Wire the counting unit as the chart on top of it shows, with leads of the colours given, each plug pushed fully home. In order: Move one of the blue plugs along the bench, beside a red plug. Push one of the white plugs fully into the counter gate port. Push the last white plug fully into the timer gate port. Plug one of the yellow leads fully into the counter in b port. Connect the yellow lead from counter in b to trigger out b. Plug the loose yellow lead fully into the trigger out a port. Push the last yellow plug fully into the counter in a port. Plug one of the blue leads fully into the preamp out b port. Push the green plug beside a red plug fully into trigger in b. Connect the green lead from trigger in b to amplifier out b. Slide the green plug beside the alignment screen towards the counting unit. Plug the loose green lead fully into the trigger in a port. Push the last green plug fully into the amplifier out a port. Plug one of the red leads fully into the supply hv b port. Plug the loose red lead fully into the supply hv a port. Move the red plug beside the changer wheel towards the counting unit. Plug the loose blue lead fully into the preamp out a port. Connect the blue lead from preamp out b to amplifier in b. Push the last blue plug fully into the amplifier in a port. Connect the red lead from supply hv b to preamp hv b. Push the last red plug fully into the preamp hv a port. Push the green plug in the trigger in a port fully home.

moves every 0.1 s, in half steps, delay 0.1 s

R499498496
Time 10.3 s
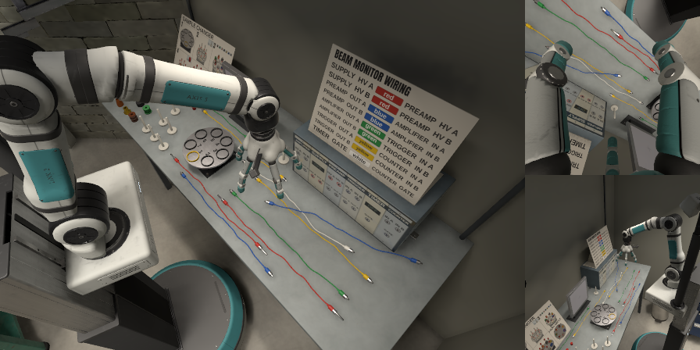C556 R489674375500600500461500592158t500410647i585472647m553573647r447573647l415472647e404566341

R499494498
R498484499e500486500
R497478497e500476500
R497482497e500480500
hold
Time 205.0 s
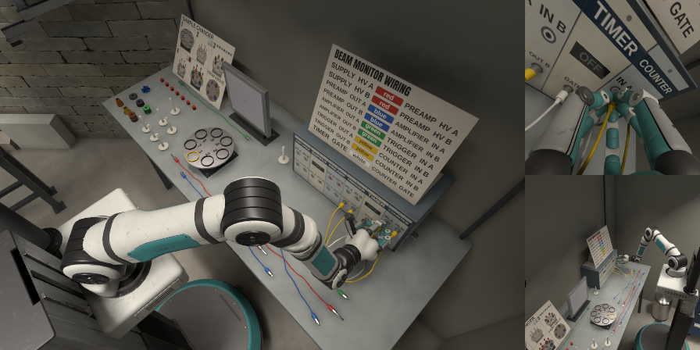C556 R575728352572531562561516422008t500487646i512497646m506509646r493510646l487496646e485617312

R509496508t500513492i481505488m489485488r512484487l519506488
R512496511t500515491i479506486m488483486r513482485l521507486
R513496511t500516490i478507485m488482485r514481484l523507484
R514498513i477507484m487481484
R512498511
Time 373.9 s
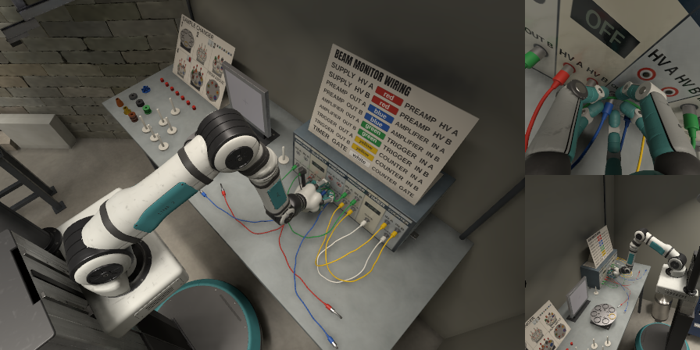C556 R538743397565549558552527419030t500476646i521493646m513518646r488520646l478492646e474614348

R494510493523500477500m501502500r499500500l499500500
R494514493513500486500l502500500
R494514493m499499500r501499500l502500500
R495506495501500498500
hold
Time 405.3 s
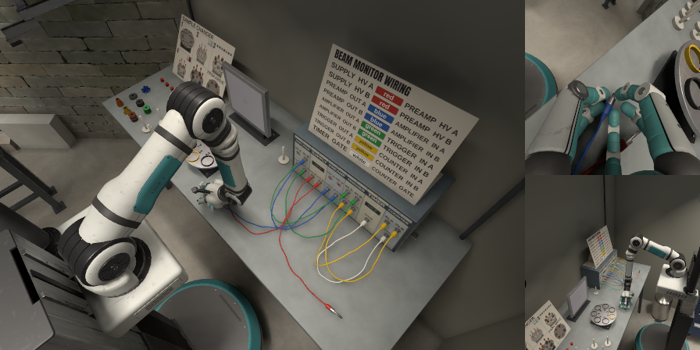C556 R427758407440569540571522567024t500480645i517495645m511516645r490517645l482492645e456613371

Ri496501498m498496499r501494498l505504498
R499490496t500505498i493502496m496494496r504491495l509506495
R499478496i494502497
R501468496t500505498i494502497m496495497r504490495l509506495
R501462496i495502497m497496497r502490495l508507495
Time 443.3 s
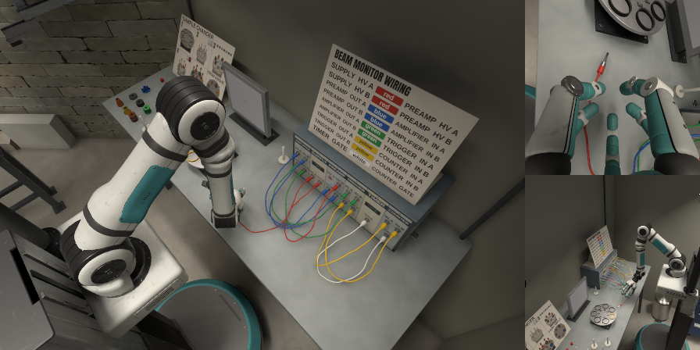C556 R449746397485571569598521500043t500471647i528491646m517524647r483524647l472491647e461601356

R483524507505486503500
hold
hold
R501498496
R500500500
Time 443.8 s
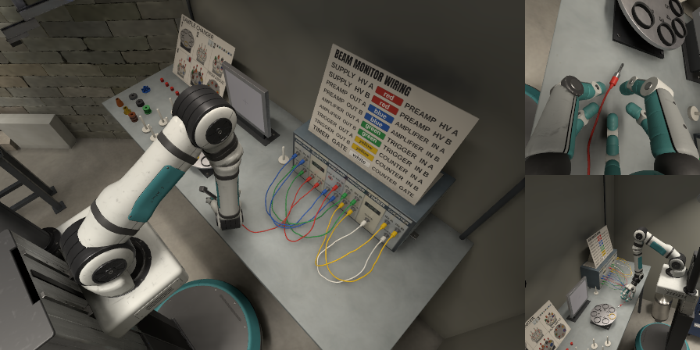C556 R446750399478569569597522509043t500471647i528491646m517524647r483524647l472491647e463605358

R494502516
R488502530
R486502537
R486500537500502500500
R486500537
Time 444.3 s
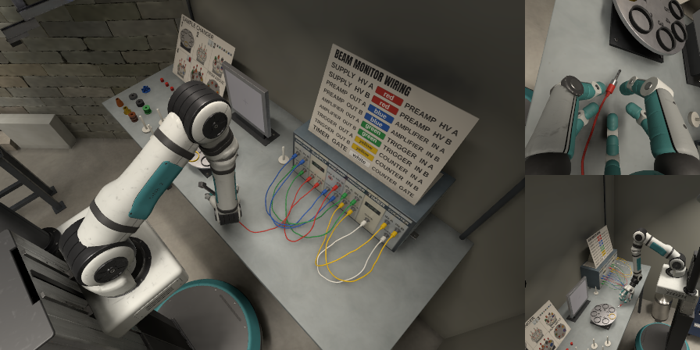C556 R444751405478569569597522509043t500471647i528491646m517524647r483524647l472491647e460606363

R488502537
R491510527500500500500
R494514516
R498516509
R501516502
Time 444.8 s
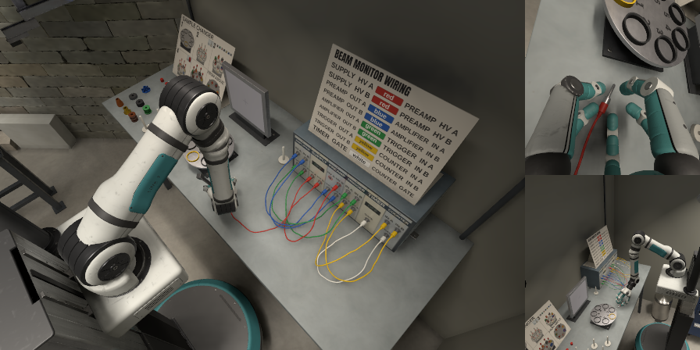C556 R441753413478569569597523508043t500471647i528491646m517524647r483524647l472491647e454608369

R501510498
R501506496t500502500i499500500m499499500r501499500l501501500
R499504496t500506500i495501500m497496500r503496500l505502500
R499506498t500509500i492502500m495493500r504493500l507503500
R499506498t500511500i490503500m494491500r505491500l509504500
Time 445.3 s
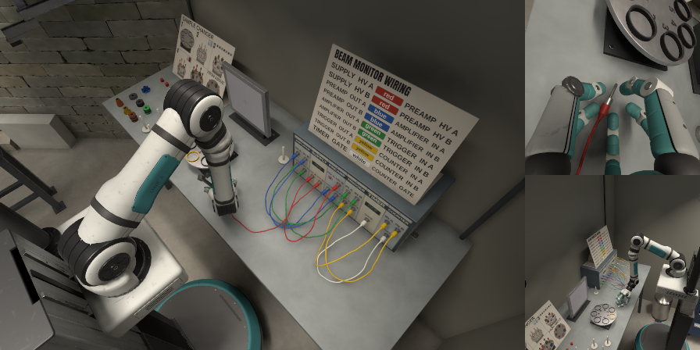C556 R441757414478569569597523508039t500473647i527492646m516523647r485523646l474491646e455611371

R499506498t500506500i493502500m497496500r502496501l503502501
R499504498t500505500i495502500m497495500r502496501l498500501
Rt500502499i498501499m498498499r500497499l501502499
Rt500505498i494502497m496494497r502494497l505504498
Rl505504498
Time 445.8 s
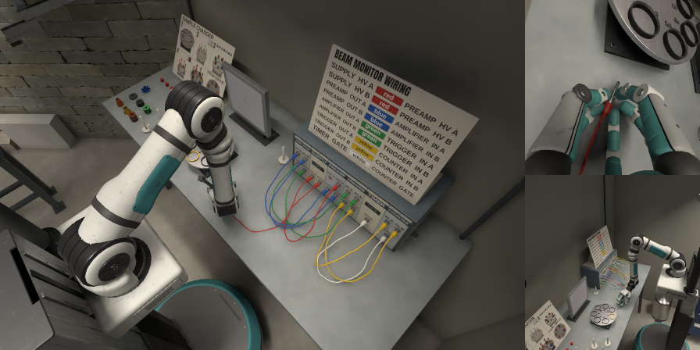C556 R441758414478569569597522508020t500483647i518494647m511515647r491517647l482492646e455613371

R498498499t500505498i494502497m496494497r503492496l507505497
R497488497t500507496i491503495m494492495r505488494l511507494
R499478496t500505498i494502497m496495497r503490495l509506495
R499468498t500505497i493502496m495494496r504488494l510507494
R500460500t500505498i493502496m496494496r504487494l510508494
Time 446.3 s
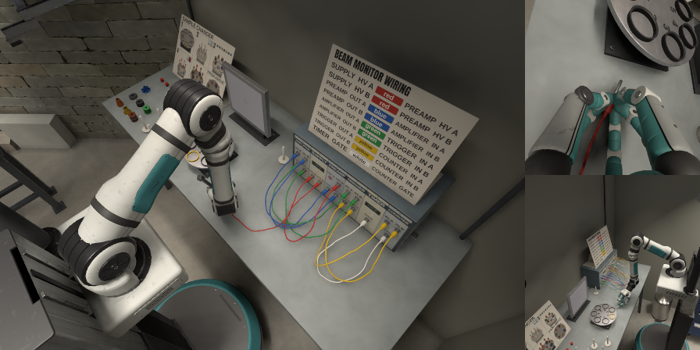C556 R441756414478569569597522508008t500490644i511497643m506508643r495515645l487491645e455611371

R499454498t500505497i492502495r504487493
R503446497499502498500i492503496m496494496l510508494
R518428499499510496500t500505497r504487493
R537412500500518494500m496494496
R554414493500526492500
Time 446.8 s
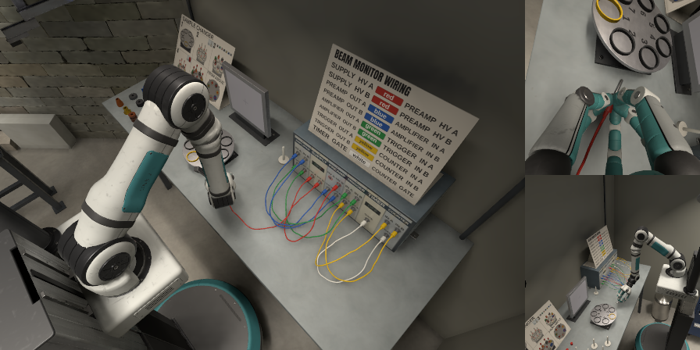C556 R443742414482570569598521505006t500490643i510497643m505507642r495514645l488491645e449596364

R568424483500530492500
R576436474500532494500
R582446468501534496500
R586456465499536498500
R587464463499536498500
